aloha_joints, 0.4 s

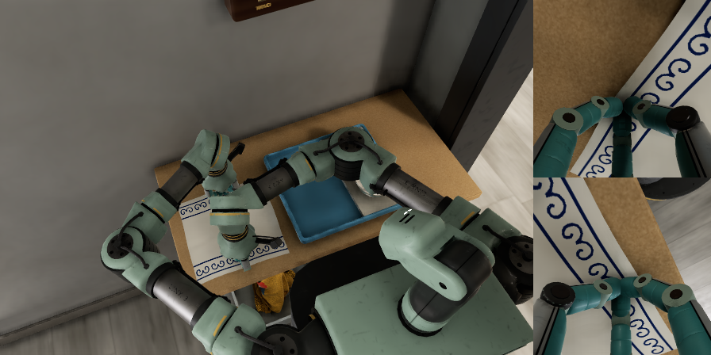R joints 89 -19 -94 82 -121 104 128, 347 209 13, -3 0 -100, -50 86 2, 0, tips 0 -8 143, 5 1 143, -5 1 143. L joints 80 38 -79 97 -141 110 -98, 556 201 16, 16 -1 -99, -50 -87 -8, 2, tips 0 11 147, 7 -4 147, -7 -4 147. Torso joints 250. Base. Camera -74 246 1006, 53 -15 -84, -34 -94 -5
[1.399, 0.669, -1.380, 1.700, -2.453, 1.920, -1.712, 0.01, 0.000, 0.011, 0.147, 0.007, -0.004, 0.147, -0.007, -0.004, 0.147, 1.558, -0.332, -1.638, 1.436, -2.113, 1.814, 2.240, 0.00, 0.000, -0.008, 0.143, 0.005, 0.001, 0.143, -0.005, 0.001, 0.143, 0.250, 0.000, 0.000, 0.000]

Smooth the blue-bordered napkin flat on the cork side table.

[1.401, 0.667, -1.381, 1.695, -2.450, 1.919, -1.714, 0.00, 0.000, 0.002, 0.147, 0.000, 0.000, 0.147, 0.000, 0.000, 0.147, 1.558, -0.330, -1.637, 1.437, -2.114, 1.813, 2.239, 0.00, 0.000, -0.007, 0.146, 0.003, 0.001, 0.147, -0.004, 0.003, 0.146, 0.249, 0.000, 0.000, 0.001]
